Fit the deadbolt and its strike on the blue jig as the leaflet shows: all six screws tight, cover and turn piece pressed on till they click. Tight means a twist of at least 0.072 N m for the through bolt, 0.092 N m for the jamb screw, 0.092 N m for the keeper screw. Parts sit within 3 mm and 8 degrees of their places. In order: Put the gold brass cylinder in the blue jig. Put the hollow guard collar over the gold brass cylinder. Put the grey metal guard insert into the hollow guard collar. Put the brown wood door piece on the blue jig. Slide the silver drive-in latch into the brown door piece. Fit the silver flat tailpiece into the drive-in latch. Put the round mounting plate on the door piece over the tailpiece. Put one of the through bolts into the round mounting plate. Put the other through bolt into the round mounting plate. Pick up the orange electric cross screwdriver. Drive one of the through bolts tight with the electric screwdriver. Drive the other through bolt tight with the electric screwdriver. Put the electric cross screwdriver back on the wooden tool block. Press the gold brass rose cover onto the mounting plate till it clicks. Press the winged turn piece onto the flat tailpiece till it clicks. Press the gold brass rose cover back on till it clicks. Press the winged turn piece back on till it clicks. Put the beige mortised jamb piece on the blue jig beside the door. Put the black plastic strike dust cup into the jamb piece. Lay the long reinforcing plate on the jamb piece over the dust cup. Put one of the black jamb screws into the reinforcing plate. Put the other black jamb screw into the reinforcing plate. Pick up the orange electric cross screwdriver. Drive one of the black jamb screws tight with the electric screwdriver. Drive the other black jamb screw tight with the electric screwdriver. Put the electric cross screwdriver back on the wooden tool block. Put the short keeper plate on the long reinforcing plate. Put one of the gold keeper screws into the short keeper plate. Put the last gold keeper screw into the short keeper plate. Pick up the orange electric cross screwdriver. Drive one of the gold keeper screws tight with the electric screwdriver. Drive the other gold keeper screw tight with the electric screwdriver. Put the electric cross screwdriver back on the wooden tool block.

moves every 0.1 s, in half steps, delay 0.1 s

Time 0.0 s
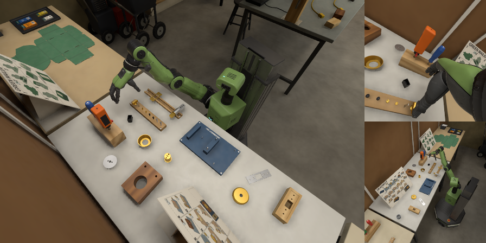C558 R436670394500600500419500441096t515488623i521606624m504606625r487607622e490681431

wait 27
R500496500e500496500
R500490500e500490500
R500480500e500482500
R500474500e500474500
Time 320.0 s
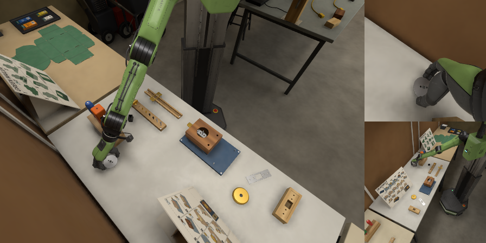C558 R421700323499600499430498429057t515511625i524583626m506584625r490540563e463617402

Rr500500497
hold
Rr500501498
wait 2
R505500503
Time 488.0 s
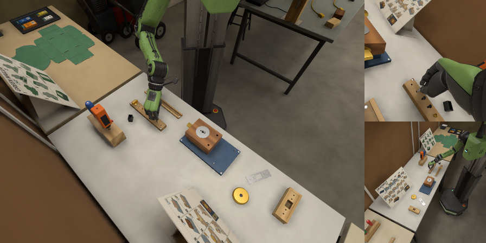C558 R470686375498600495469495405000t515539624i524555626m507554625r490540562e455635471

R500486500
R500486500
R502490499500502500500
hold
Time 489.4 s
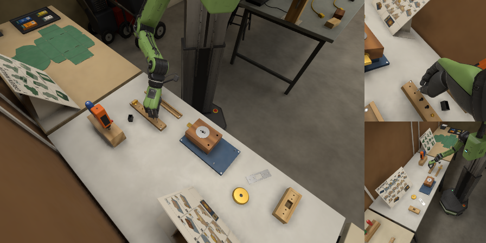C558 R471682375498600495466495406000t515539624i523554625m506554625r490541561e454634470

R518458490500504500500
R525452488499504498500
R533454483
R540458479499496498500
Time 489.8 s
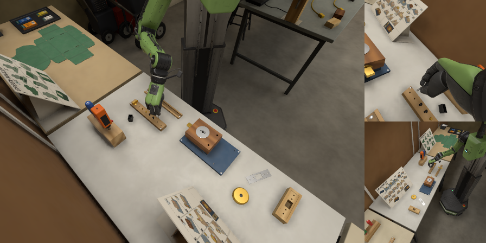C558 R476672372499600495464495407000t515539624i523554625m506554625r490541561e457637466

R547462475499492498500
R553470475499490496500
R555474474499488496500
R555478474499484498500
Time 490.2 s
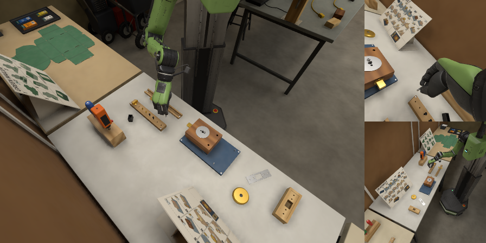C558 R486665367502600494470495405000t515539624i523554625m506554625r490541561e468642459

R555480474499484498500
R557484474499482498500t502504499i500498500m500497499
R559486473499482498500
R559486475499480498500
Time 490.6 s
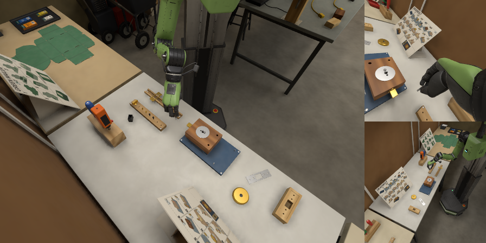C558 R496662362503600494481495402000t515539624i524555626m507553625r490541561e477645454

R560488479499480498500
R561492481499480498500t500504499i499496499m500499500
R562498483499478498500
R560506483499478498500
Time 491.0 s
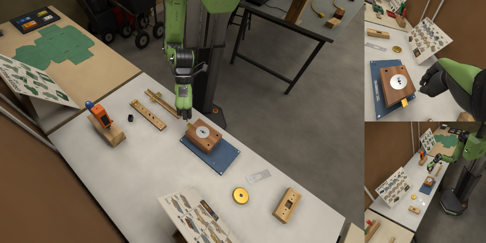C558 R510660357506600495498495400000t516539624i524554626m507552626r490541561e493647448

R556516484499480498500
R546524485500484500500
R538526488500486500500
R527524493500490500500
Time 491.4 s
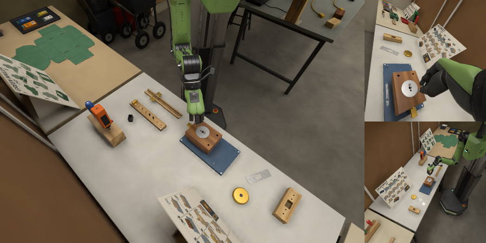C558 R519664355506600495509495401000t516539624i524554626m507552626r490541561e501647446

R520522498499494498500
R510518499
R504514501
R502512499
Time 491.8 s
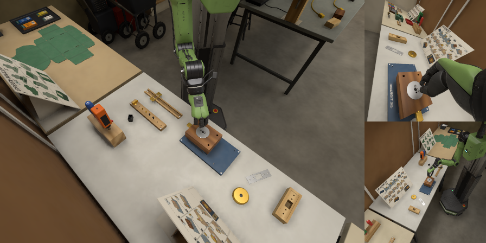C558 R522668354507600495513494401000t516539624i524554626m507552626r490541561e504647447

R502512499
Rt499504499m500500499
hold
hold
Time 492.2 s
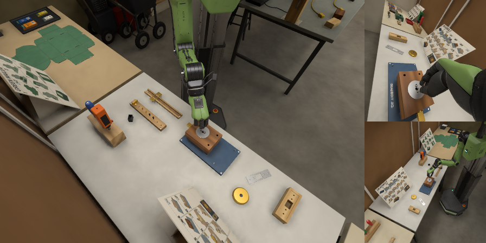C558 R522670354507600495513495401000t515539624i524554626m507553625r490541561e505647448

hold
hold
Rt500505499i499498499m499498499
hold
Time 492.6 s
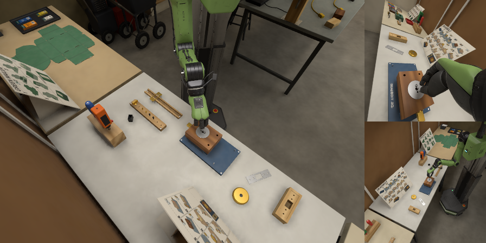C558 R522669354507600495513494401000t515539624i524554626m507553625r490541561e505647448

hold
R498500501500502500500
R497500499501504497500
R497502499501506497500
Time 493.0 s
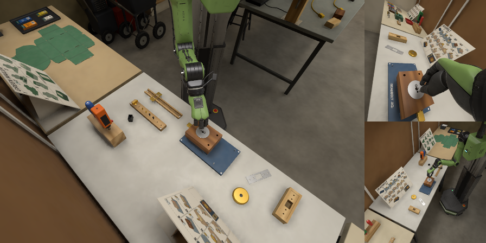C558 R522670354508600496512495401000t515540625i524554626m506553625r490541561e504647448

R499500498503506495500
R497500499503506495500
R497500499503508495500
R497502499503506495500
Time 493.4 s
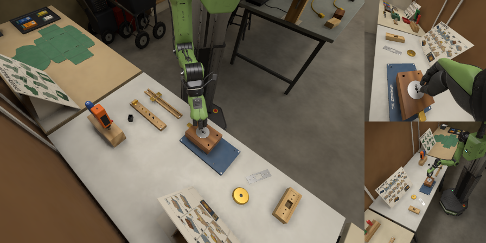C558 R522670354511599497506496400000t515540625i524555626m506553625r490541561e504647447

R497500499501506496500
R497502499501506497500
R500502500503506497500
hold
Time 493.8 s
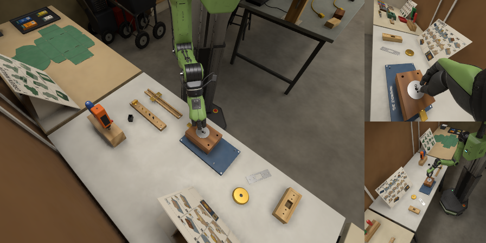C558 R522670353513599498502498400000t515540625i524555626m506553625r490541561e503647447

hold
hold
R500500500
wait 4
R503500501
hold
R503500503500498500500
R503502503
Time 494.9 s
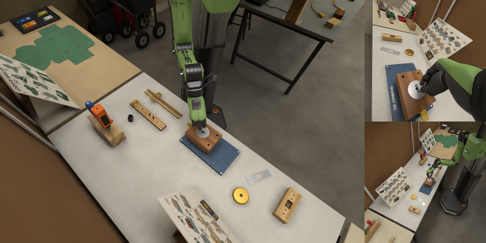C558 R522670354514599498502498400000t515540625i524555626m506553625r490541561e503647447

hold
hold
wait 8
R500502500
R500504500
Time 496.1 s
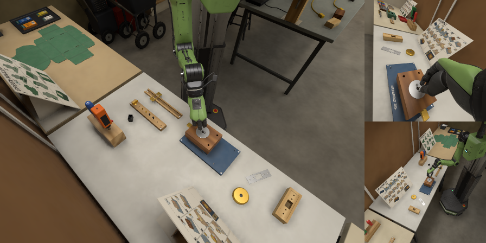C558 R522670354514599498503498400000t515540625i524555626m506553625r490541561e504647447

R500506500
R498506501
R498506501
R500508500
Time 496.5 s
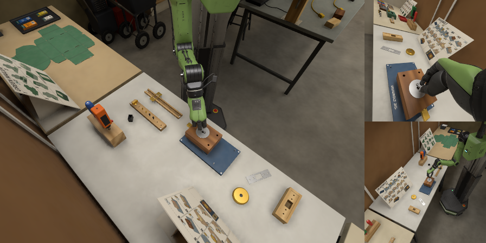C558 R522672354514599498502498400000t515540625i524555626m506553625r490541561e503647448

R500508500
R500508500
R500508500
R500506500
